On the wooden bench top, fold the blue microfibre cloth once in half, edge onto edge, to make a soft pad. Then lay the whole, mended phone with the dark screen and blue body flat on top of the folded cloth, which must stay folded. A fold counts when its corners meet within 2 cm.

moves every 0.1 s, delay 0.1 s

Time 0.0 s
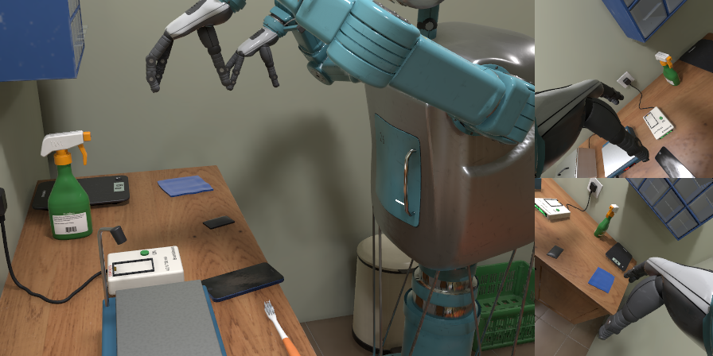C522 R489575606500600500403500474096t515488623i521606624m504606625e541572661 L467549487500600500597500526096t515512623i521394624m504394625e532527439

hold
R498505499t500506501i500494501m500494500
R494512498500499500500t500511501i500489501m500488500
R488523496500498500500t500512501i500488501m500488500
R481536494500497500500t500512500i500488500m500488500
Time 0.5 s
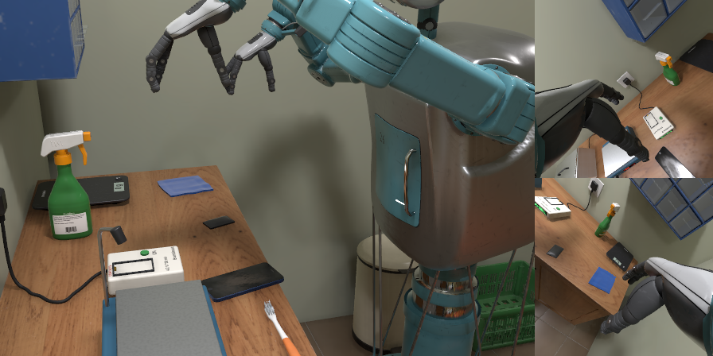C522 R487578605500600500404500473086t515496624i521596626m504598625e541573661 L467549487500600500597500526096t515512623i521394624m504394625e532527439

R477544492500497500500t500512500i500489500m500488500
R476546492500497501500t500512500i500489500m500488500
R474545491500496501500t500512500i500489500m500488500
R470542490500495501500t500511500i500489500m500488500
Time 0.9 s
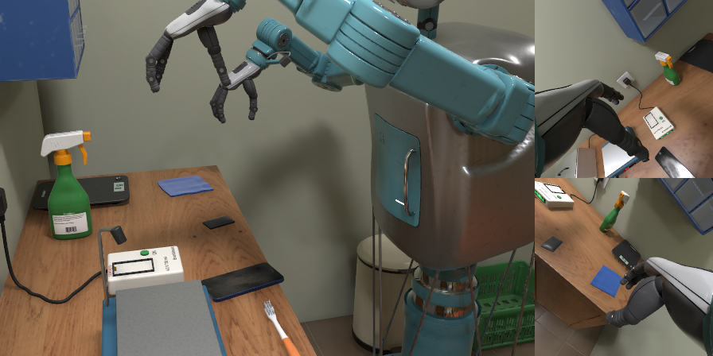C522 R477597602500600500405500469057t515511624i521582626m504583625e543578660 L467549487500600500597500526096t515512623i521394624m504394625e532527439

R471532490500496501500t500510500i500488500m500488500
R475519491499497501500t500509500i500488500m500488500e483458502
R478510493499498501500t500509500i500494500m500495500e481437500
R479507495500498501500t500503500i500496500m500496500e478422491
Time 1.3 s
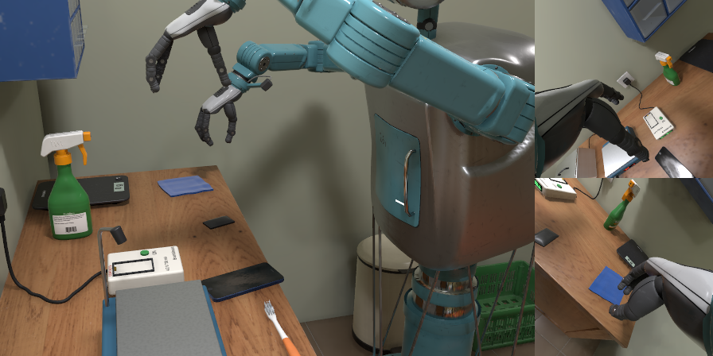C522 R467608598500600500407501464033t515522625i521569626m504569626e538566661 L467549488500600500597500526096t515512623i521394624m504394625e532527439

R477507494500497500500t500504500e473433482
R466509490499496500500t500502499i500497499e463450471
R456512484499495500500t500507498i500495498m500497499
R452515482499494501500t500501500i500501500m500499500
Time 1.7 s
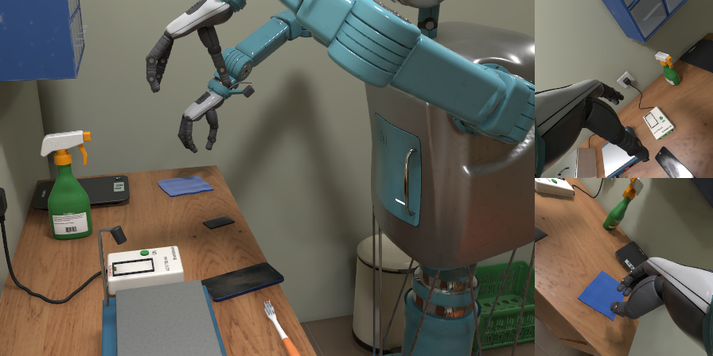C522 R454613595501600501409501459022t515528624i521564625m504565625e525538654 L467549488500600500597500526096t515512623i521394624m504394625e532526439

R455519483499494501500i500502501m500501500
R468525488499496501500m500501500
R481528493
R491522497499499501500
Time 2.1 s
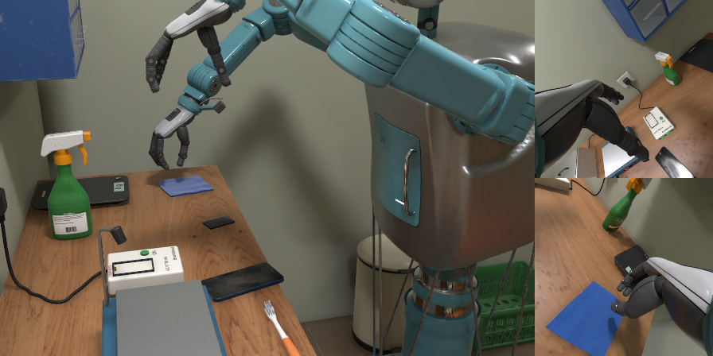C522 R439621589501600500412501453022t515528624i521565626m504565625e508534638 L467549487500600500597500526096t515512623i521394624m504394625e532527439

R496513499
R499507500500500501500
hold
hold
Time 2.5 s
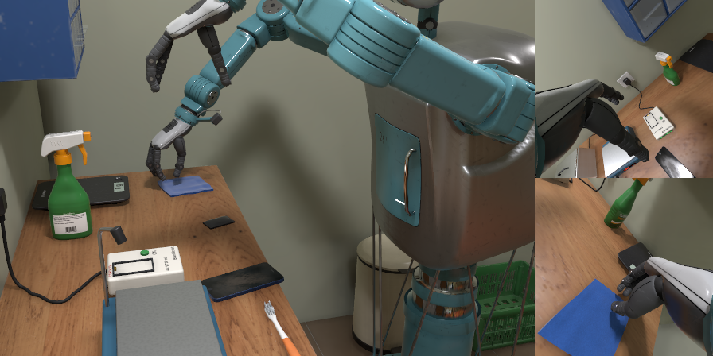C522 R436628588500600500412500452022t515528624i521565626m504565625e504537635 L467549487500600500597500526096t515512623i521394624m504394625e532527439

hold
R500501500
R501504500
R501505500500499500500
R501505500
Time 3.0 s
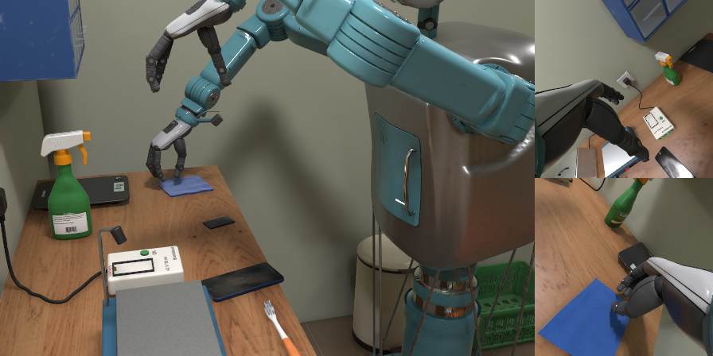C522 R437629588500600500412500452022t515528624i521565626m504565625e504538635 L467549487500600500597500526096t515512623i521394624m504394625e532527439

R501505500
R501506500
R500506500
R500505500
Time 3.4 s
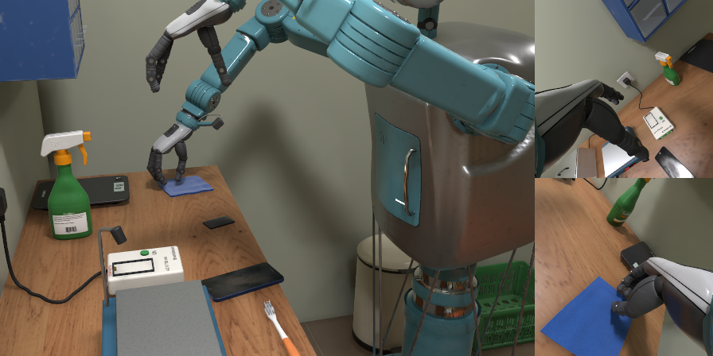C522 R437631588500600500413500451022t515528624i521565626m504565625e503539635 L467549487500600500597500526096t515512623i521394624m504394625e532527439

R500505499
R500505499
R500505500
R500506500
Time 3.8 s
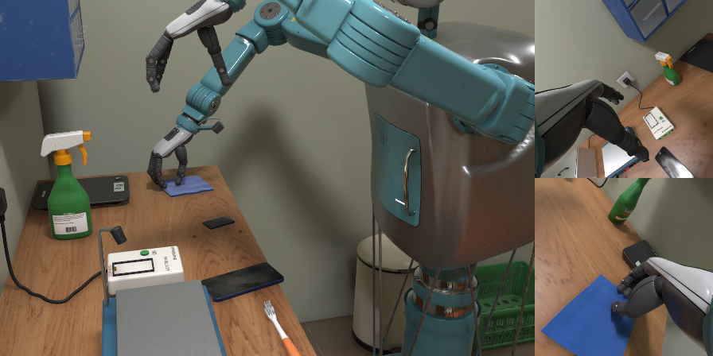C522 R437633588500600500413500451022t515528624i521565626m504565625e503540634 L467549487500600500597500526096t515512623i521394624m504394625e532527439

R500506500
R500500500
Ri500501500m500501501
R500501501
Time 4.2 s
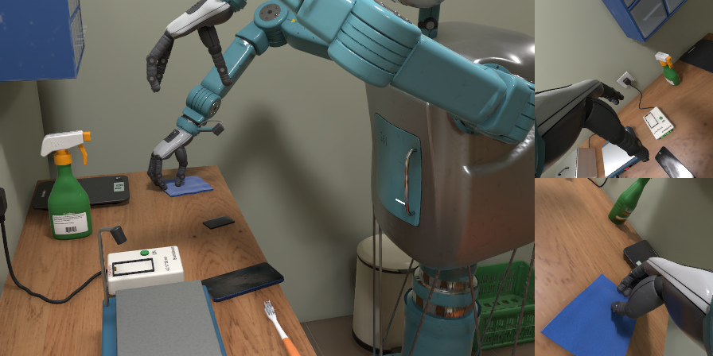C522 R437634587500600500413500451022t515528624i521565626m504565625e502541634 L467549487500600500597500526096t515512623i521394624m504394625e532527439

hold
hold
hold
Rt500502500i500498500m500498500
Rt500505500i500495500m500495500
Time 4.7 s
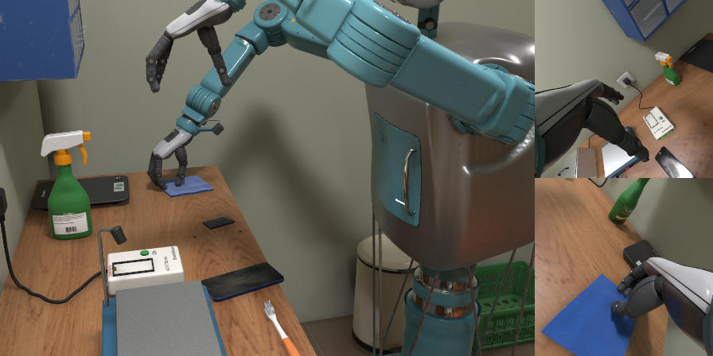C522 R437634588500600500413500451022t515528624i521565625m504565625e502541634 L467549487500600500597500526096t515512623i521394624m504394625e532527439

R500502501i500495500m500495500
Rt500505500i500494500m500495500
R500503500t500505500i500494500m500495500
Ri500494500m500495500
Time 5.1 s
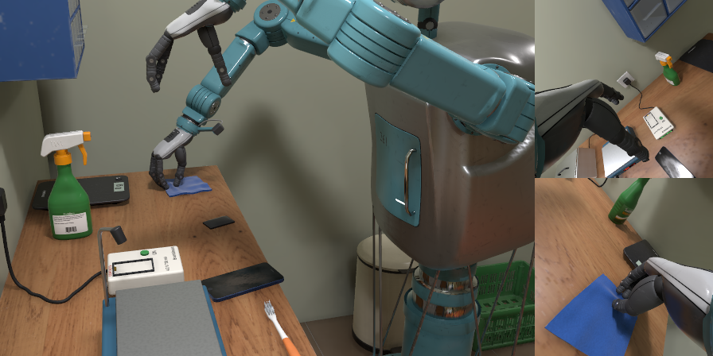C522 R437634588500600500413500451011t515533624i521559626m504559625e502541634 L467549487500600500597500526096t515512623i521394624m504394625e532527439

Rt500505500i500494500m500495500
Rt500505500i500493500m500495500
Rt500505500i500493499m500494500
R501503501t500506500i500492498m500494500
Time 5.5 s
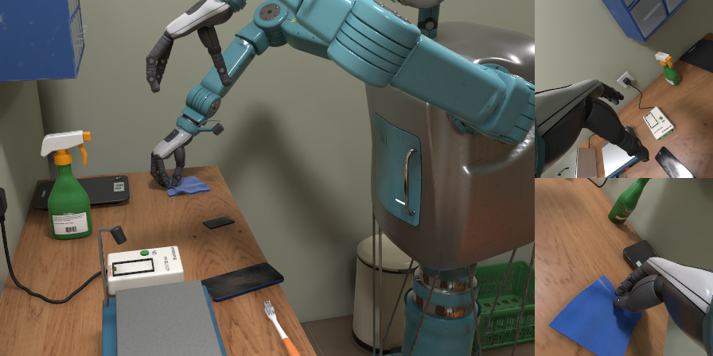C522 R437634587500600500413500451001t515537625i521554626m504554626e502541634 L467549487500600500597500526096t515512623i521394624m504394625e532527439

Rm500494499
Rt501507498m500497498
Rt501512496i499492497m500496497
Rt501516495i498489496m500495497
R500503501
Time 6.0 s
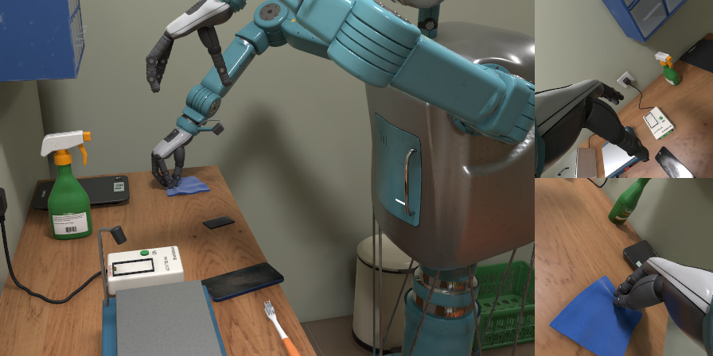C522 R437634587500600500413500451000t515538626i521551626m504551626e502541634 L467549487500600500597500526096t515512623i521394624m504394625e532527439

hold
Rt502515495m501495498
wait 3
R502493501499500502500
R505486503498500504500
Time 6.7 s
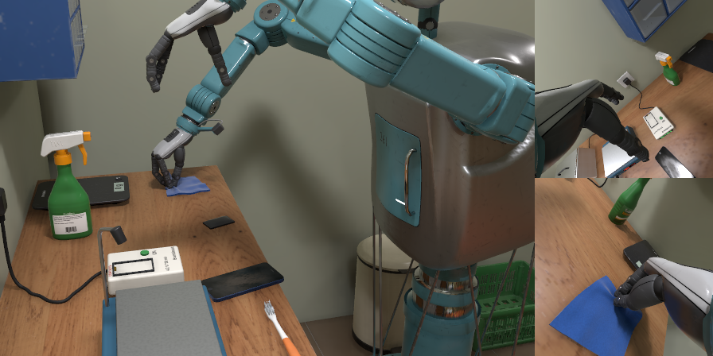C522 R437634588500600500413500451000t514538626i520550626m504550626e502541634 L467549487500600500597500526096t515512623i521394624m504394625e532527439

R510482504495500508500
R514482505493500512500
R517485507491500515500
R517490508491500516500
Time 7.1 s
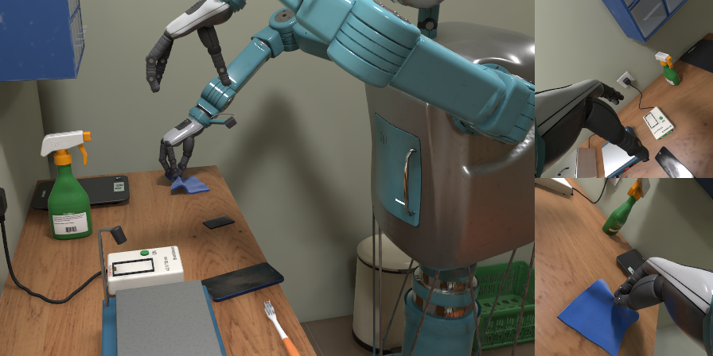C522 R441626589486599492414483452000t514538625i520550626m504550626e512546647 L467549487500600500597500526096t515512623i521394624m504394625e532527439

R516496507492500515500
R514501507493500513500
R512505506494500512500
R510508505495500511500
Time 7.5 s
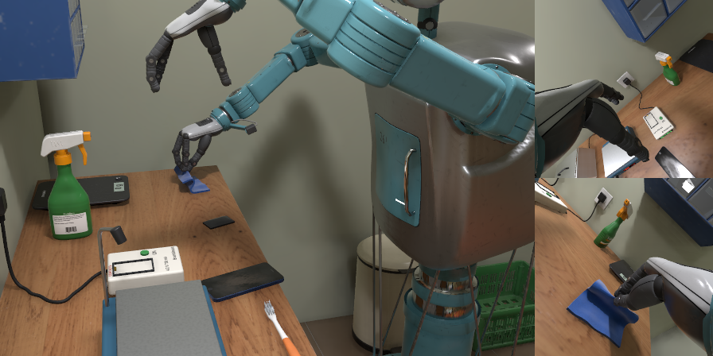C522 R447625592465592481419461456000t514539625i520550626m504550626e528558658 L467549487500600500597500526096t515512623i521394624m504394625e532527439

R509509504495500510500
R508509503495500509500
R507510502495500508500
R505510501496500507500
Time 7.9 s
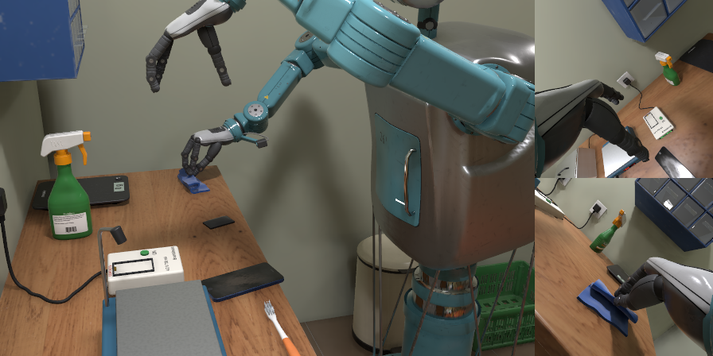C522 R450628594454585476425448459000t514539625i520550626m504550626e532560660 L467549487500600500597500526096t515512623i521394624m504394625e532527439

R503507500497499504500
hold
hold
hold
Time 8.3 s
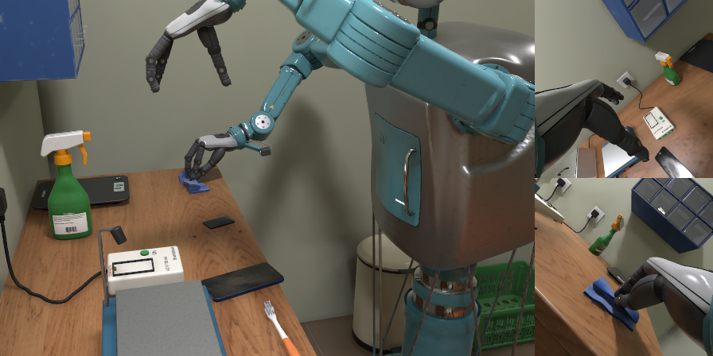C522 R451631594449581472429441461000t514539625i520550626m504550626e530560659 L467549487500600500597500526096t515512623i521394624m504394625e532527439

hold
Rt502513496i500491497m500496498
Rt502505498i501500500m500503499
Rt501493499i501511500m500510499
Rt500486500i501518502m500515500
Rt500486500i501516500m500513500
